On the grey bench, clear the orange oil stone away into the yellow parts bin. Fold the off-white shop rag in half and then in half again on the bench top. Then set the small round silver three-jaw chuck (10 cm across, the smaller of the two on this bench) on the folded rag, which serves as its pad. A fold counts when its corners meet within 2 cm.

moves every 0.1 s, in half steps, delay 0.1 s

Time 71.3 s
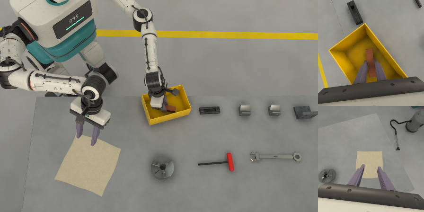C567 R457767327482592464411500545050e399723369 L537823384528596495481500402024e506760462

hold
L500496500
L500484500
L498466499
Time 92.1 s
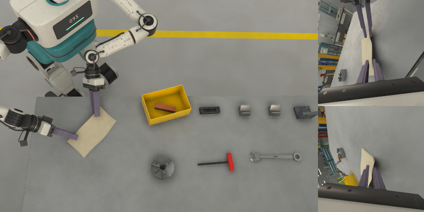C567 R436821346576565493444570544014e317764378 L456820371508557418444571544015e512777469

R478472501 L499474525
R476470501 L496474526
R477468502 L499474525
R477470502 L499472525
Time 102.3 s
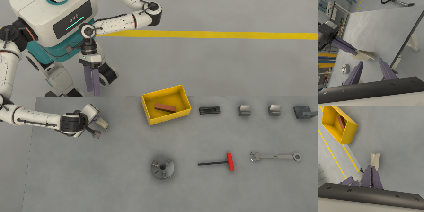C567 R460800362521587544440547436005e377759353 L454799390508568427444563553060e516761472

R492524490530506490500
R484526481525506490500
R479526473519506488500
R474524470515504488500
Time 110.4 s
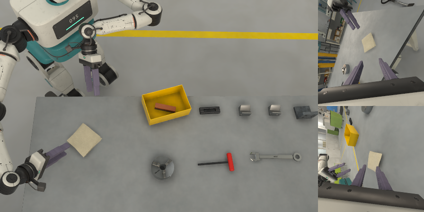C567 R432803327550562561461579452038e365768354 L454799390508568427444563553060e516761472

R540504497488504500522e497492501
R567506495477508500500
R587506488469510500531
R597506488467510500500
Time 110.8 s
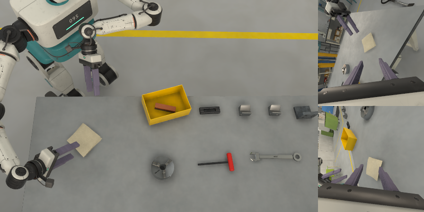C567 R443804326553569550459572445070e365767354 L454799390508568427444563553060e516761472

R602506488465512499516
R602506488463512498500
R600506487463512498515
R600504487464512497500e534490498
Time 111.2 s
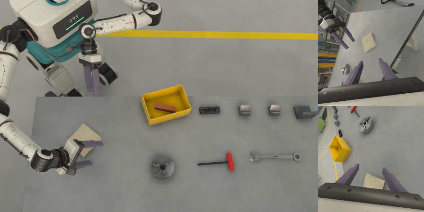C567 R465805324556579526454556431100e370766353 L454799390508568427444563553060e516761472

R600504487464512497515e538484500
R600504487464512497500
R600502487464512497507
R600502487464512497500
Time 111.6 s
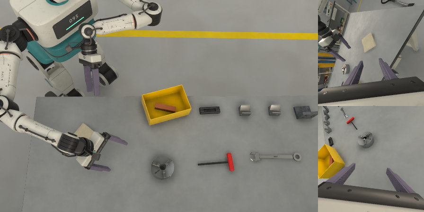C567 R487806321558581500448537423127e379764353 L454799390508568427444563553060e516761472

R600502487464512497500
R598500486464512497500
R598500486465514495500
R597500488465512495500
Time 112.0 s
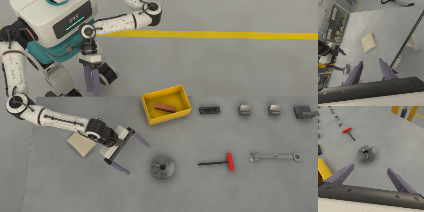C567 R509806318559576474442517420127e395762356 L454799390508568427444563553060e516761472

R592500489465512495500e587492538
R570500489473510498500e571494537
R545498492482506498500
R520500494491504499500
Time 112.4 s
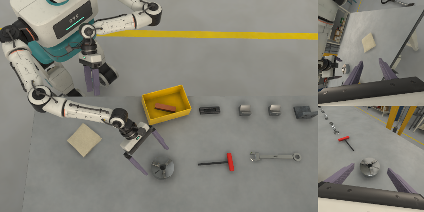C567 R527806317558567454437502423127e413761364 L454799390508568427444563553060e516761472

hold
R499500497498500499500
hold
hold
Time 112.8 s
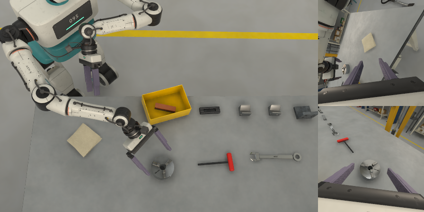C567 R528806316558565451436500423127e416762366 L454799390508568427444563553060e516761472

R507514497
R512528491
R523546486
R529558480
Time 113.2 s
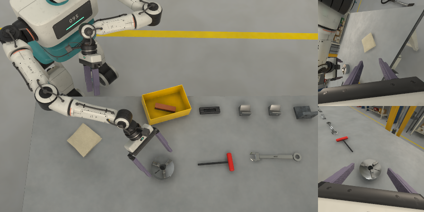C567 R530810315558565451436500423127e418763367 L454799390508568427444563553060e516761472

R525554483
R517538487
R511524490
R506516494
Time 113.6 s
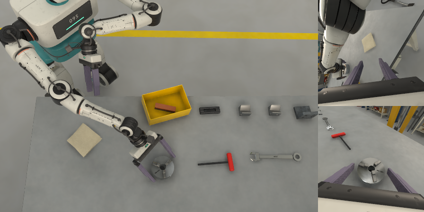C567 R535820311558565452436500423127e428770375 L454799390508568427444563553060e516761472

R502510497
hold
hold
R502498501500500500460
R500498500500500500460
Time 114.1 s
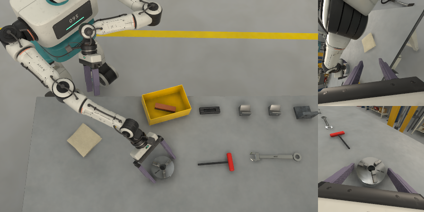C567 R536822311558565452436500423127e430772378 L454799390508568427444563553060e516761472

R500500500500500500460
R500500500
hold
hold
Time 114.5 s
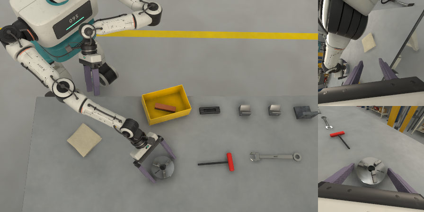C567 R536822311558565452436500423127e430772379 L454799390508568427444563553060e516761472

hold
R500500500500500500460
R500500500500500500460
R502500501500500500490
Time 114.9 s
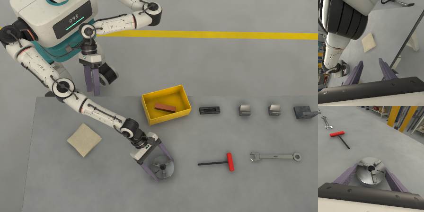C567 R536822311558565451436500423098e430772379 L454799390508568427444563553060e516761472

R502500501500500500490
R502500501500500500490
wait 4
R499488502
R498474503
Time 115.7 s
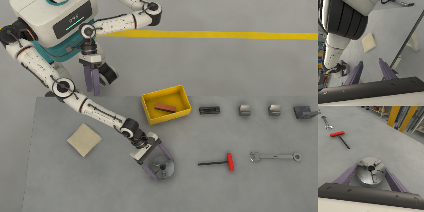C567 R536822311558565451436500423098e431772379 L454799390508568427444563553060e516761472

R497450505498500499500
R497426505
R498426503
R495440504
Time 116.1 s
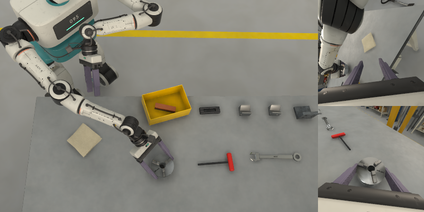C567 R535816312557566452436500424098e427768375 L454799389507568427444563553060e516761472

R496464502
R500476500
hold
hold
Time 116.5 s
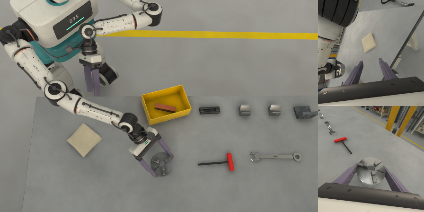C567 R534810312557566451436500423098e425765373 L454799389507568427444563553060e516761472

R499486502498500496500
hold
R491486504498498499500
R476486509498496499500e460486466
